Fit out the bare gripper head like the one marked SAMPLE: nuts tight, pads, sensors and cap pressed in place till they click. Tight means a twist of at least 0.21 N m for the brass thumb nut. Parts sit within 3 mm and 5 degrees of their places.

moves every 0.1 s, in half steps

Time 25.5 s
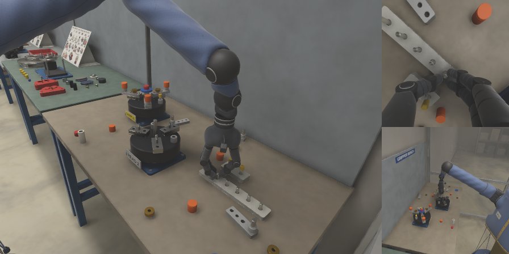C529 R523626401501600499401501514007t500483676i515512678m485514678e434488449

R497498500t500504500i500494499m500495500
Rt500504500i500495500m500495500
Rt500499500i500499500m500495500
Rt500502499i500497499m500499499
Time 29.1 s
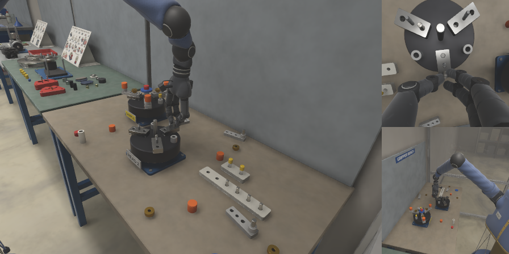C529 R485604448493600503447494584000t500487676i515511679m485506676e395458458

hold
R497496500
R497498500t500502499i500495498
R497502500t500501500i500498499
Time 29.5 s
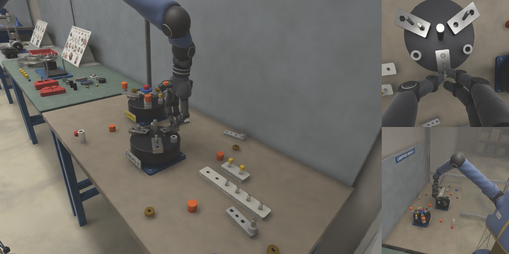C529 R485604448493600503447494584000t500486676i515510679m485506676e395458458

R498506499t500499500i500501500m500501500
R497506497t500498500i500502500m500503500
R497504497t500497500i500503500m500504500
R496500499t500495500i500504499m500505500
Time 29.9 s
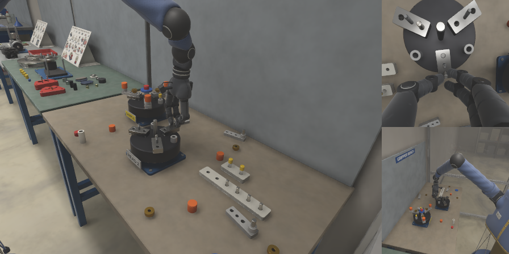C529 R485605448494600503447494584003t500486675i515514679m485509676e395459458

R498492499t500487501i500512499m500512501
R500478497500502500500t500485501i500510499m500512501
R502464491500504500500t500492501i500507500m500510502e504482483
R517456470498516499500t500499500i500502500e516478469
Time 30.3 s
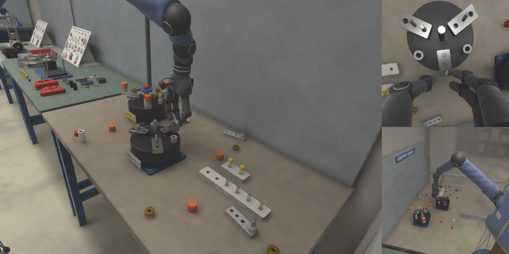C529 R486600447494600503449494586027t500473677i515523678m485521678e394457457

R537458447498528499500t500503500
R554478430498538499500m500501500
R561496421498542496500m500501500
R563510419498542496500
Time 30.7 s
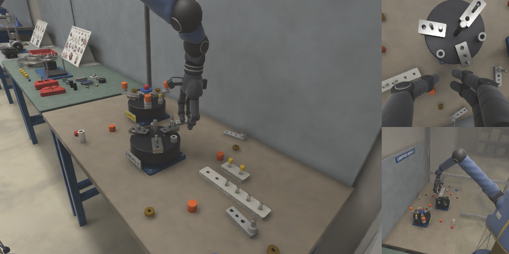C529 R496597434496600503471496596024t500476677i515523678m485522678e403454448

R561514418498542496500
R560520420497542497500
R560524420497542497500
R560530420495542496500
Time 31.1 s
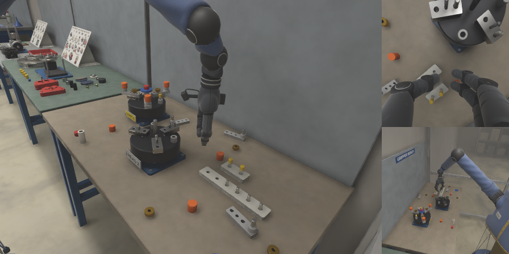C529 R512603415498600502506498600024t500476677i515523678m485522678e417456438

R559532421495540496500
R557534426497538497500
R555538426497536497500
R551540430497534497500
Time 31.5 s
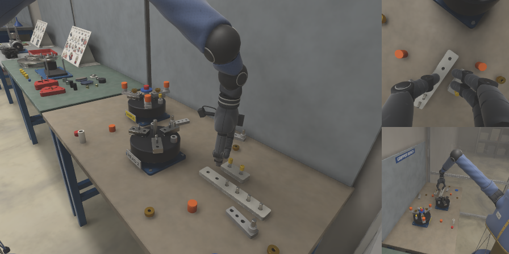C529 R525611399499600500533500594024t500476677i515523678m485522678e431462429

R545538441497530497500
R532532456498522496500
R516524474500512497500
R506510490
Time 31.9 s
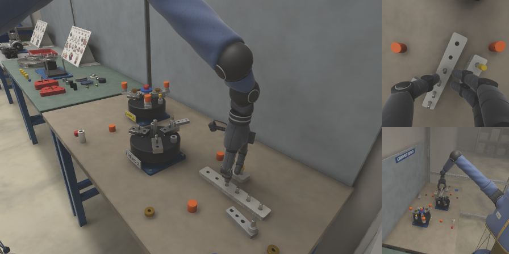C529 R531618391500600499546501589024t500476677i515523678m485522678e440467422

R500500497
hold
hold
R500512497t500504500i500496500m500496500
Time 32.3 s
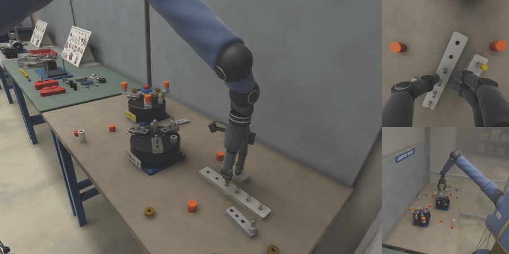C529 R531619391501600499546500589024t500476677i515523678m485522678e440467422

R500526497500502500500t500505500i500495500m500495500
R498530496t500505500m500495500
R498522496t500505500i500495500m500495500
R497516497t500505500i500495500m500495500
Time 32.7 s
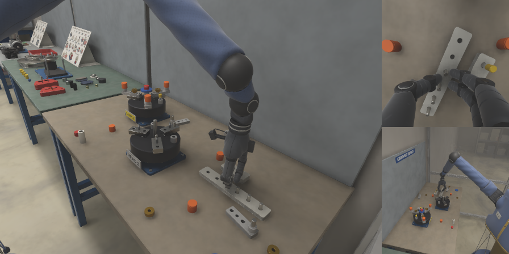C529 R531625390500600499547501588013t500482677i515517678m485517678e443471422

R498510499t500505500i500495500m500495500
R497504500t500505500i500495500m500495500
Rt500505500i500495500m500495500
Rt500505500i500495500m500495500
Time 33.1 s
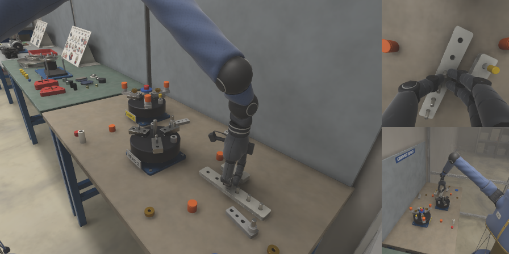C529 R531626390500600499547501588002t500487677i515513678m485511678e444472422

Rt500501500i500499500m500499500
Rt500503498i500497498m500499499
Rt500504497i500496497m500498498
Rt500504498i500496498
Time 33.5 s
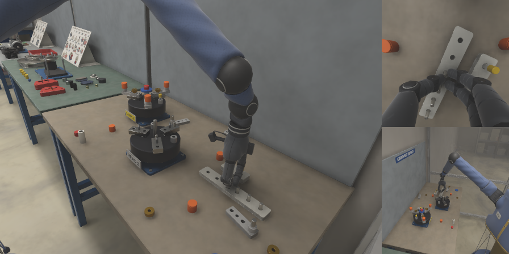C529 R531626390500600499547501588000t500489676i515513678m485508677e444472422

Rt500504498i500494498m500497499
Rt500504499
hold
R497492497
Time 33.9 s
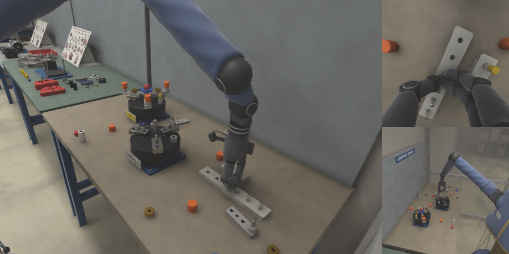C529 R531626390500600499547501588000t500489676i515513678m485506676e444472422

R497478497
R493462502
R473446514500498500500
R451434527500496500500
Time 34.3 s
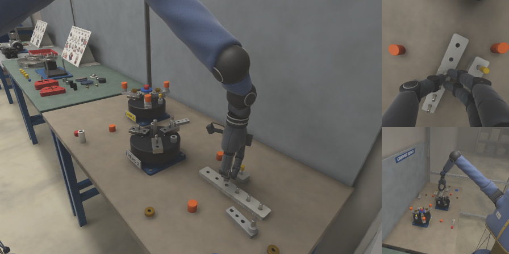C529 R528618392501600499546500589000t500489676i515513678m485506676e440467423

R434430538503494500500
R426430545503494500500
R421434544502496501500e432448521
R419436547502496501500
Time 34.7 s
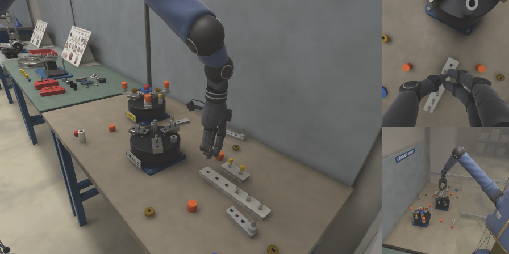C529 R513604402501600501543498590000t500489676i515513678m485506676e424455429

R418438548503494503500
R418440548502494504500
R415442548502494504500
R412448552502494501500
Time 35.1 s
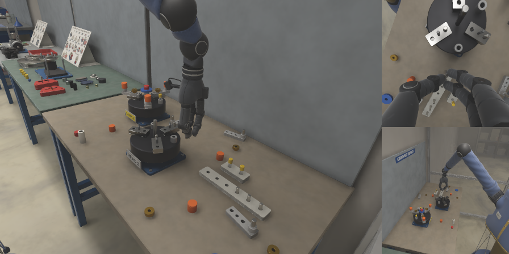C529 R495593412501600503539497592000t500489676i515513678m485506676e405444434

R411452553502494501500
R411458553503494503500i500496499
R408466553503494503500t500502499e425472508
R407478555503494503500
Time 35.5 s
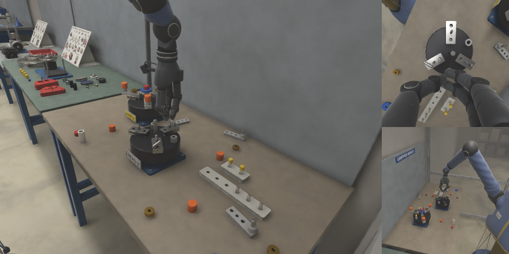C529 R476585424500600505534495594000t500492675i515508677m485506676e385437438

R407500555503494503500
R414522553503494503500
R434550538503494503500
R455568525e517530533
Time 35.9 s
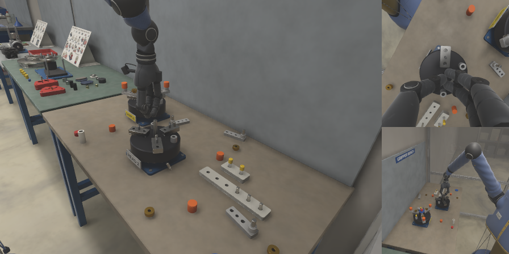C529 R460592434499600506531494595000t500492675i515508677m485506676e372437445

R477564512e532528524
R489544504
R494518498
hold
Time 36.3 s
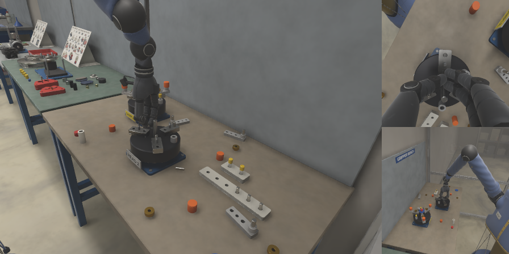C529 R459601435499600507530494595000t500492675i515508677m485506676e376441449

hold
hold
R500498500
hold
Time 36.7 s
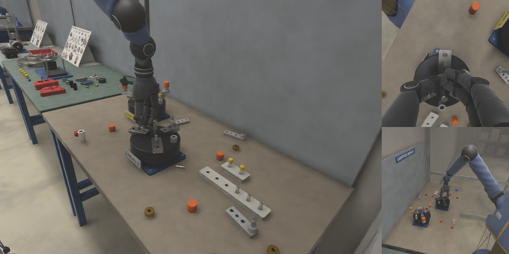C529 R459601435499600507530494595000t500492675i515508677m485506676e376441449

R498498499
R498498499
hold
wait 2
Rt500498502i500504502m500504502
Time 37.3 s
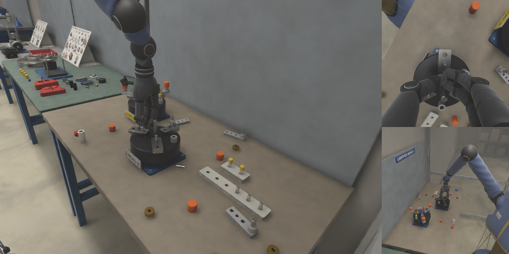C529 R459601435499600507530494595000t500492675i515508677m485506677e377441449

Rt500482507i500522507m500519506
Rt500451510i500553508m500554508
Rt500434505i500562504m500564504
Rt500439497i500561495m500564496
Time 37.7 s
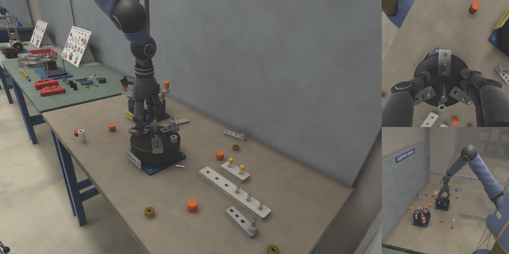C529 R459601435499600507530494595076t500451686i515550686m485549686e377441449

Rt500462493i500538493
Rt500478493i500522494m500522494
Rt500490496m500509497
Rt500494498
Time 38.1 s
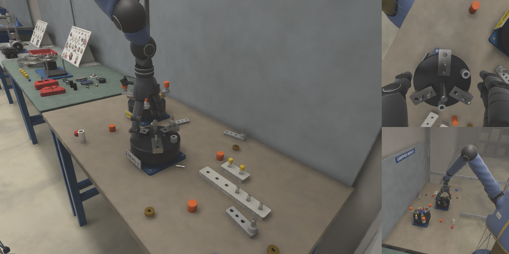C529 R459601435499600507530494595152t500410678i515590679m485589679e376441449

R498490499500494500500t500506498i500493499m500493499
R503478497500484500500t500511499i500489499m500489499
R508468494500468500500i500490499m500489499
R513464490498450499500t500510499i500490499m500489499
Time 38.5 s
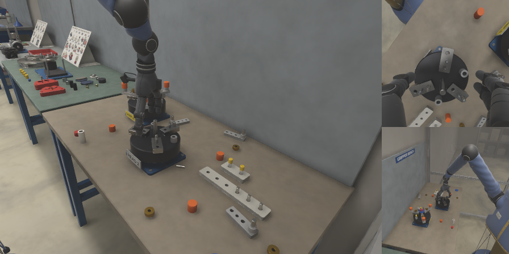C529 R460596434498600506514494599136t500420677i515579678m485578678e376440448

R522468487498434499500t500508500i500488500m500488500
R529472485498426499500t500507500i500488500m500487500e523512504
R530478483498420499500t500506500i500487500m500487500e528516508
R532482480498414499500t500506500i500488500m500487500e527522515
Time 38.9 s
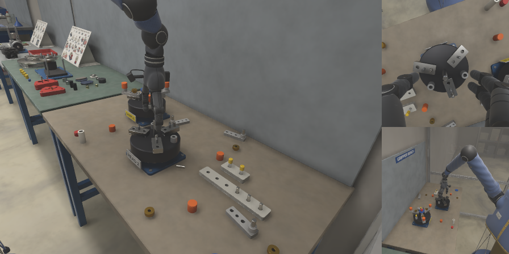C529 R467591431496600503458495591112t500429677i515564678m485563678e377442449

R531488482498410499500t500507500i500488500m500487500e529530522
R531494482500410497500t500508500i500488500m500487500e529534524
R531498482500410497500t500509500i500488500m500487497e529536527
R531500482500408497500t500509500i500488495m500488492e531540529
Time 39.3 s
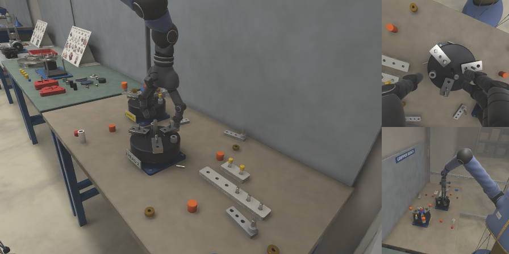C529 R474591427496600500411496545088t500438677i515550678m485547676e382448454

R531504482500408497500t500509500i500488490m500487486e532542527
R531508482501408498500t500510500i500487483m500487485e535544527
R531512479503408497500t500509500i500488487m500489490e536546525
R530518480503410497500t500512493i500489492m500490495e539546522
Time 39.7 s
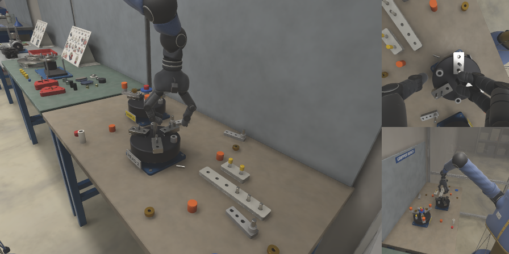C529 R481593424497600498401497487063t500448677i515535663m485533661e388456459

R528522482503416497500t500512488i500490498m500491499e540546521
R528524482501422498500t500512484i500490499m500489499e541546519
R527526483501430498500t500512487i500494499m500495500e542546515
R523530485501434498500t500510493i500494500m500495500e542546512
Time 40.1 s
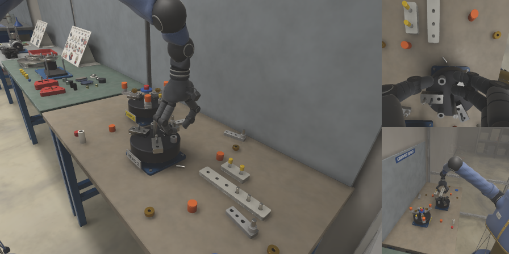C529 R488599420499600498429498430035t500466660i515524660m485522660e395465463

R522532487503442497500t500508497i500495500m500497500
R517536489501450498500t500506500
R515536489501456498500t500505500
R513538490503462500500t500506500
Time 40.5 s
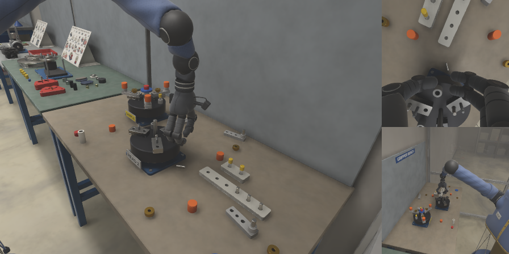C529 R492608418500600499459499409024t500473659i515519660m485519660e402474466

R511538491503468500500t500505500
R508538494501474498500t500505500
R504538495501476498500t500501499i500498499m500498499
R503538497501478498500t500502500i500500499m500499500e529534503
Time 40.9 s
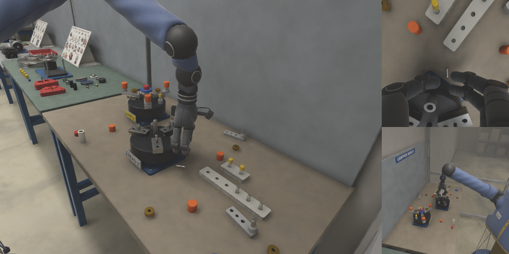C529 R494617417500600499478499403018t500478658i515519660m485519660e407481468

R502538494500484500500t500502499i500498499m500498499
R501538496500492500500t500502500i500501500m500501500
R500534497m500501501
R498528499m500501501
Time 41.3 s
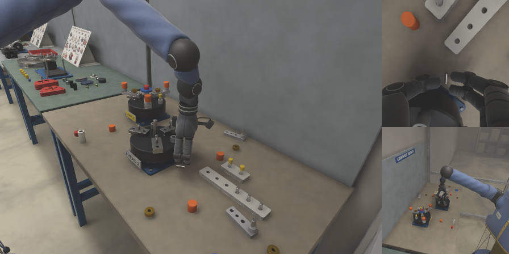C529 R495625416499600499483499401017t500480658i515519660m485519660e411487468

R497516500501500498500
hold
hold
hold
R498498499
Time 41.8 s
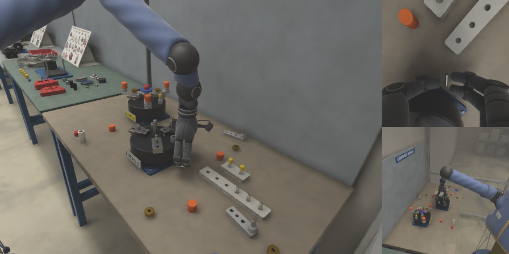C529 R495627416500600500483500401017t500480658i515519660m485519660e412489469

R498500499
R497508497500498500500
R495516496
R495522496500496500500
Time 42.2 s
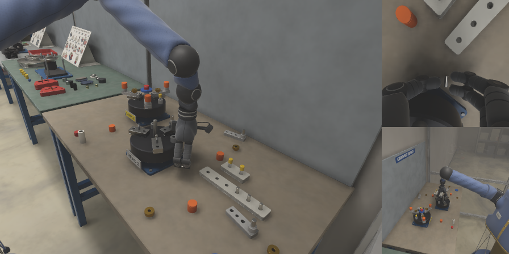C529 R495629416500600500484499401017t500480658i515519660m485519660e413491469

R495522496
R495518496
R497514497
R497512497
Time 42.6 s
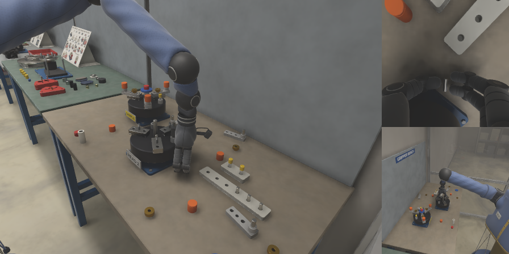C529 R495634416500600499486499401017t500480658i515519660m485519660e414494470

R497510500e510510498
R497506500
R497500500501498498500
Rt500499501
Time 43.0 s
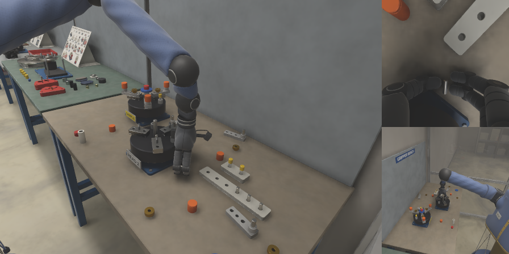C529 R495635416500600500486500401016t500480658i515519659m485519660e415495470

Ri500500501
Rt500504501i500497501m500496501
Ri500496500
Rt500505500i500495500m500495500
Rt500504500i500495500m500495500
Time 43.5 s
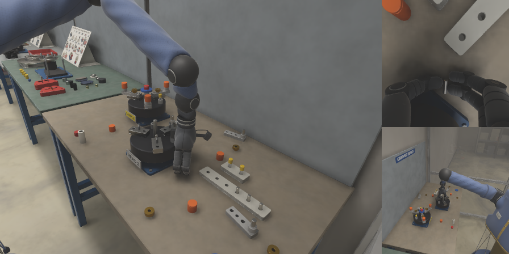C529 R495635416500600500486500401009t500484659i515516660m485515660e415495470

Rt500503500i500496500m500495500
Rt500503500i500496500m500495500
Rt500498500i500496500m500500501
Rt500498500i500496500m500501500
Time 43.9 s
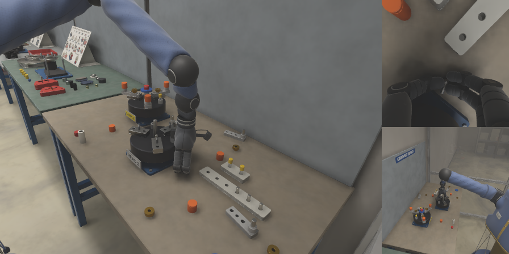C529 R495635416500600500486500401002t500486658i515511660m485511660e415495470

Ri500496500
Rt500502500i500501500m500499500
Rt500503499i500500499m500498500
hold
